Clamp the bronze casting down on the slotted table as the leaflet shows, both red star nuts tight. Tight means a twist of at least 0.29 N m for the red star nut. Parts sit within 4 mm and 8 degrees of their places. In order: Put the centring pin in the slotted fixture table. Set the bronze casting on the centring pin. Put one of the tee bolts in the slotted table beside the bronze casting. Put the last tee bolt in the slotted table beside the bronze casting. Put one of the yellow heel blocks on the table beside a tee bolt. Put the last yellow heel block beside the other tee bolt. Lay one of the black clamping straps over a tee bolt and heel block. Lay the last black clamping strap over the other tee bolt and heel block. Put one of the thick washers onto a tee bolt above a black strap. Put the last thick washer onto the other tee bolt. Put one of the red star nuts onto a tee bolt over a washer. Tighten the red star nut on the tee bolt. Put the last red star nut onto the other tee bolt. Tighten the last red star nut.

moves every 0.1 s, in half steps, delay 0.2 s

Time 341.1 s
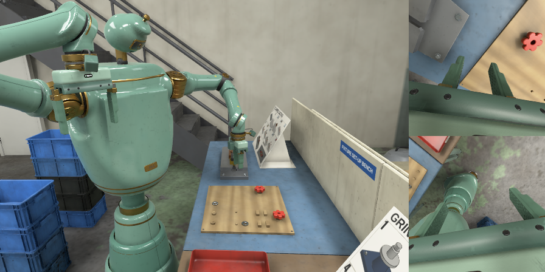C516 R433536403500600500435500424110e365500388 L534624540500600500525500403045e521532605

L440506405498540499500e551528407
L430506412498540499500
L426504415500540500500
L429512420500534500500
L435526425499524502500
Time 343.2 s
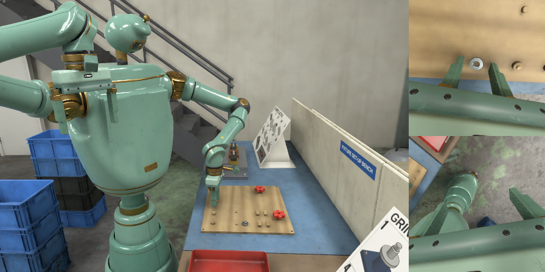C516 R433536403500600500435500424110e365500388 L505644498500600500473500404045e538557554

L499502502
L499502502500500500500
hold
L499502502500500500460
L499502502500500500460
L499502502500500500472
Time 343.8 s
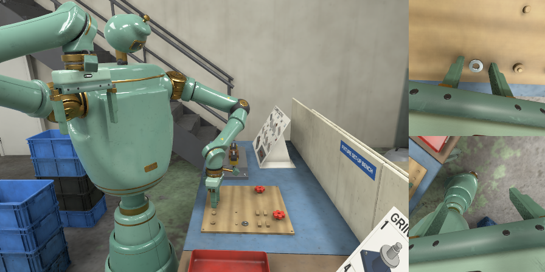C516 R433536403500600500435500424110e365500388 L505645498500600500473500404043e538558554

hold
L500498500
L500484500
L499464502500504500500
L504438506500514500500
L513426515500522500500
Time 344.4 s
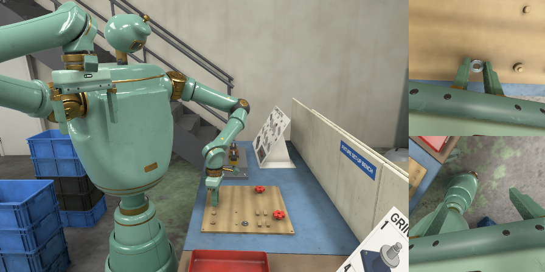C516 R433536403500600500435500424110e365501388 L505644498500600500473500404024e538557554

L536442538500526500500
L554464561502526501500e499450581
L566480578502528501500
L570486584500530500500
L568490587500530500500
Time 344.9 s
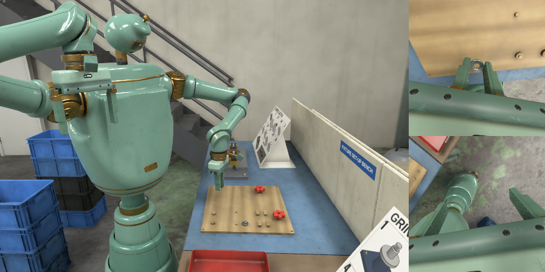C516 R433536402500600500435500424110e365500388 L512630505500600500455500411024e540546566

L565488590501530498500
L557488593501530498500
L548490598503532499500
L537490604502532501500
L527490606500530500500
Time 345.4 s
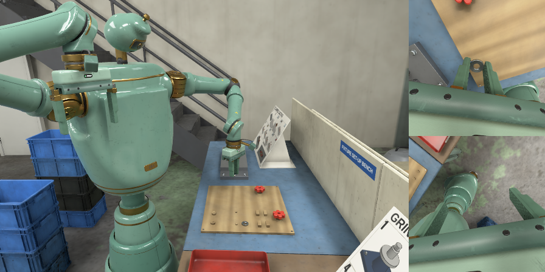C516 R433536403500600500435500424110e365500388 L529626529500600499432499426024e530537593

L519488609500530500500
L512488610501532498500e423472569
L508488613501532498500e418474560
L507488613502530501500e420476552
L507488613502530501500
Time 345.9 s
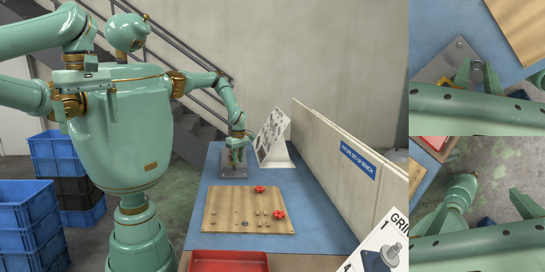C516 R433536403500600500435500424110e365500388 L536624558500600499414500448024e512528613

L504490614500532500500
L502488613500532500500
L502486613501532498500e433486523
L503486611503532499500e439494519
L506488610502530501500e450498513
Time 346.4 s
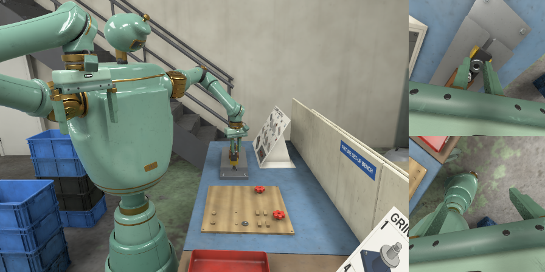C516 R433536403500600500435500424110e365500388 L536621588500600499403500474024e492521623

L506488610500530500500e461500509
L506490610500530500500e465508509
L503496600501526498500
L503504582501518498500
L504516550
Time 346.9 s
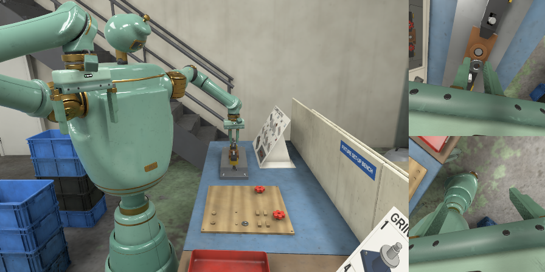C516 R433536403500600500435500424110e365500388 L537617617500600499400500502024e479521627

L504524521502502501500
L502518505
hold
hold
hold
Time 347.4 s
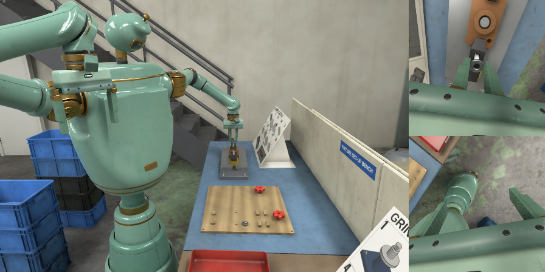C516 R433536403500600500435500424110e365500388 L538621629500600500400500510024e479525627

L500500500
L500504500
L500508500
L498512499
L500512500
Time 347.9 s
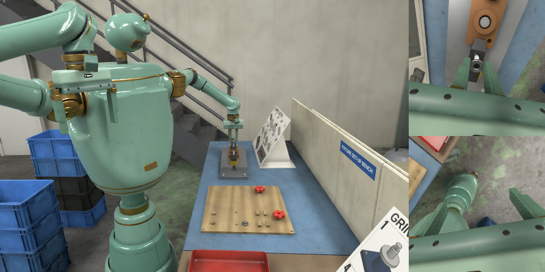C516 R433536403500600500435500424110e365500388 L538622629500600500400500510024e479525627

L500510500
L500510500
L500510500
L500510500
L498512499
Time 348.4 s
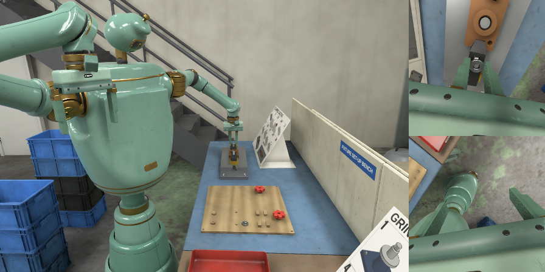C516 R433536403500600500435500424110e365500388 L538625629500600500400500510024e480526627

L498512499
L500510500
L500506500
hold
hold
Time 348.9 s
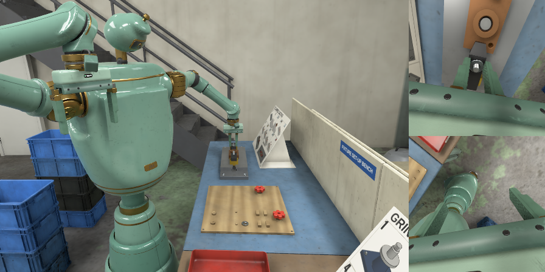C516 R433536403500600500435500424110e365500388 L538628629500600500400500510024e481528627

L500500500500500500521
hold
hold
hold
L500494500
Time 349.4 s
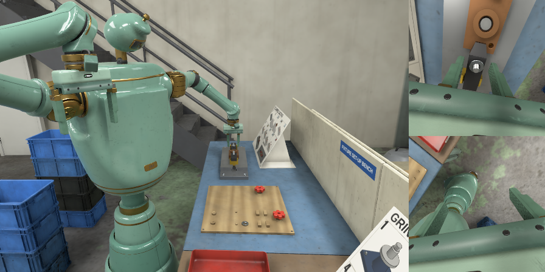C516 R433536403500600500435500424110e365500388 L538628629500600500400500510045e481528627

L498480499e486496502
L498464499500498500500
L497450492500494500500
L497448477500492500500
L497466448500488500500
L497488420500486500500e510482498
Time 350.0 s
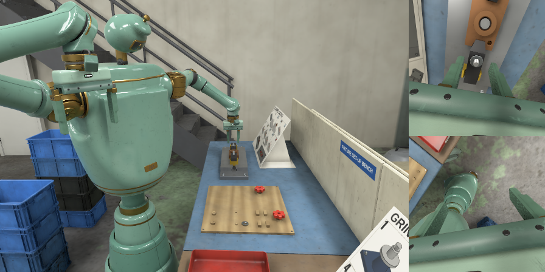C516 R433536403500600500435500424110e365500388 L538621628500600500400500508045e478525627

L494504401499486502500e522490495
L494510392499484502500e534496493
L494510390500484500500
L496508391498484499500
L494512392497484501500
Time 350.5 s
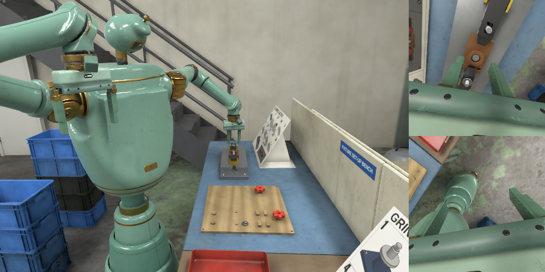C516 R433536403500600500435500424110e365500388 L537618607500600501400500495045e482520626

L494512392499484502500e559518480
L494512392500484500500e561524477
L495508393500484500500e565524472
L493508394500482500500
L493506394498482499500
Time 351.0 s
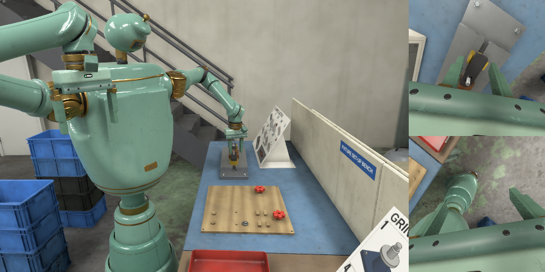C516 R433536403500600500435500424110e365500388 L536621578500600500402500481045e497523622

L493508394498484499500
L494508392500484500500
L494508392499484502500
L493508394499484502500
L491510393500484500500
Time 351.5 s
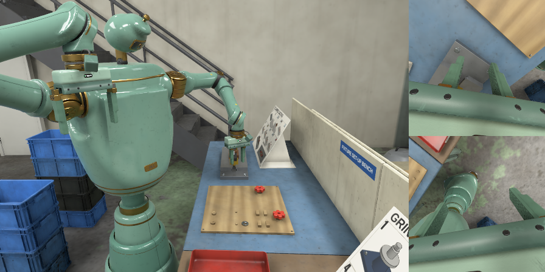C516 R433536403500600500435500424110e365500388 L534623550500600500406500466045e517530609

L492508391498484499500e561526407
L494506392498484499500
L495506393498484499500
L493510394500484500500
L493510394500484500500
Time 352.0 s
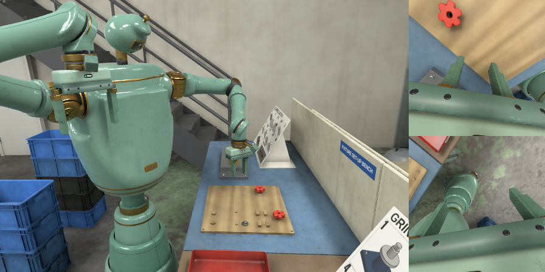C516 R433536403500600500435500424110e365500388 L533626521500600500412500453045e534538586

L493510394498484499500
L493510394498484499500
L491510393498484499500
L491508393498484499500
L493508394498484499500
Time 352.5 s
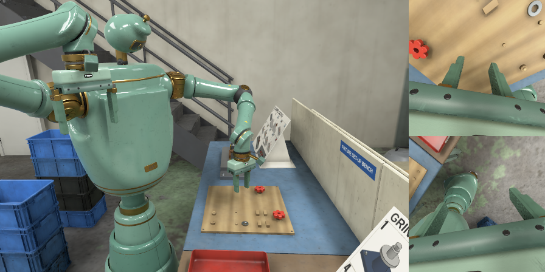C516 R433536403500600500435500424110e365500388 L532629492500600501420500440045e542544557

L492514400498486499500
L493528418
L496540441
L500542470
L504534491
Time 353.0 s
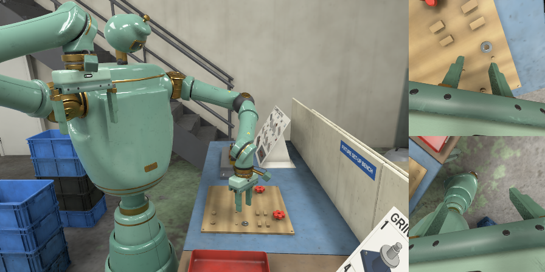C516 R433536402500600500435500424110e365500388 L530633466500600501428500430045e539550532

L504520500
hold
L499500502500500500500
hold
hold
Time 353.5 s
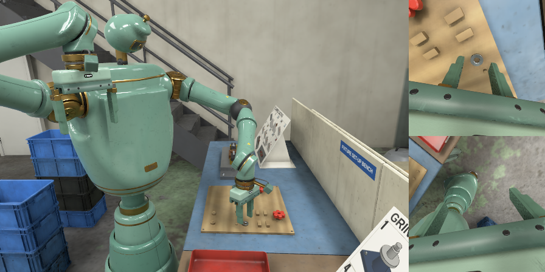C516 R433536403500600500435500424110e365500388 L530640461500600500428500431045e535554527

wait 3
L501498503
hold
hold
L500512500
L498524499
L498526499
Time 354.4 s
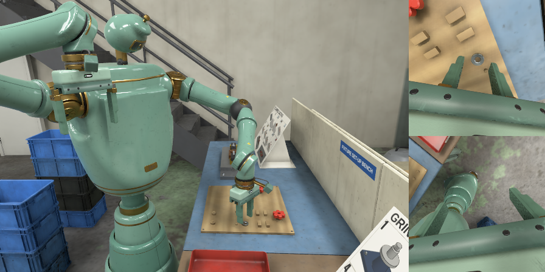C516 R433536403500600500435500424110e365500388 L530640462500600500428500430045e536554527

L498518499
L500510500
hold
hold
hold
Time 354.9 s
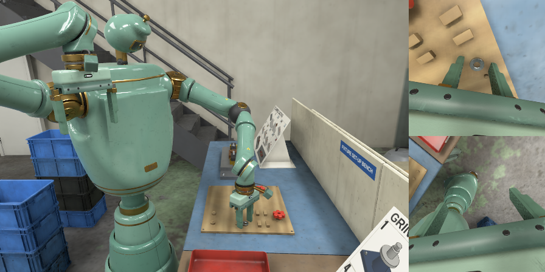C516 R433536403500600500435500424110e365500388 L530645462500600500428500430045e534557526

L500502500500500500460
L500502500500500500460
L499502502500500500466
L499502502
L499494502
L499480502
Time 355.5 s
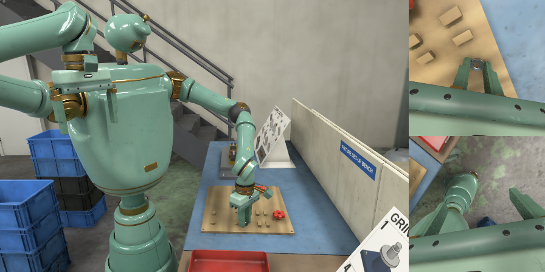C516 R433536403500600500435500424110e365500388 L530645461500600500428500430024e534557526

L500454504500504500500e514466508
L501430507500512500500
L501428527500516500500
L503448558502516501500
L505468586502516501500
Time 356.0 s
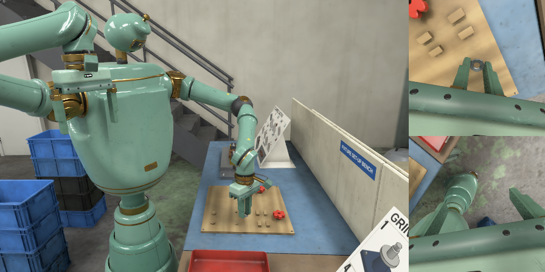C516 R433536403500600500435500424110e365500388 L530634463501600499424500435024e537551528

L507478602502518501500
L504484609502520501500
L502486613502520501500
L502488613501520503500
L502490613501520503500
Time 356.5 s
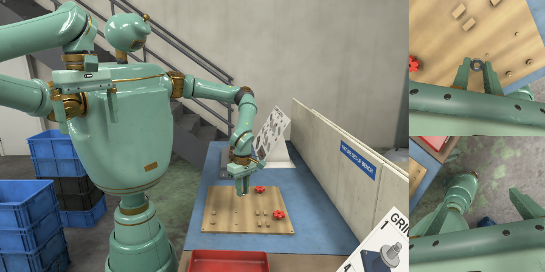C516 R433536403500600500435500424110e365500388 L531627487501600500415500448024e542544550

L502490613502518501500
L504490614500518500500
L505490612500520500500
L506492610502520501500
L507492611503520499500
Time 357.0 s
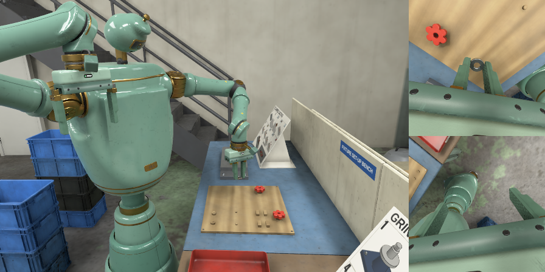C516 R433536403500600500435500424110e365500388 L532624516500600499407500464024e537539579

L507488611502518501500
L509484607500518500500
L510486605500518500500
L507490606503520499500
L507492606503520499500e422476562
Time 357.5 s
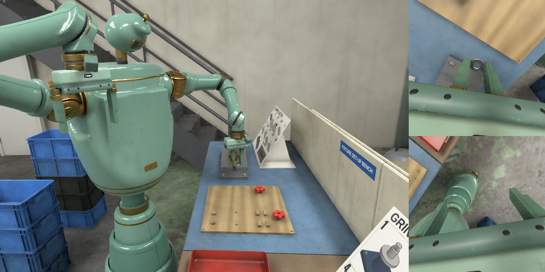C516 R433536403500600500435500424110e365500388 L534621545500600499402500481024e521532605

L506492608500520500500
L504490609500518500500
L501490610502518501500
L502490608502520501500e428480529
L503492600500518500500e436488522
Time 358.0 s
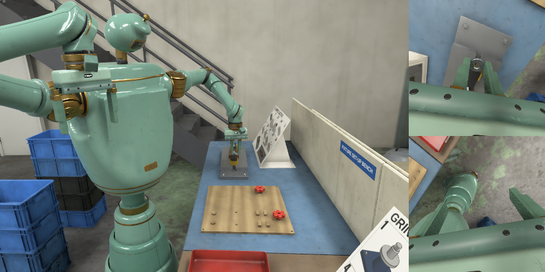C516 R433536403500600500435500424110e365500388 L535619574500600500400500498024e499524620

L503498587500514500500e451492516
L502508564
L502520536
L501522513
L501512503
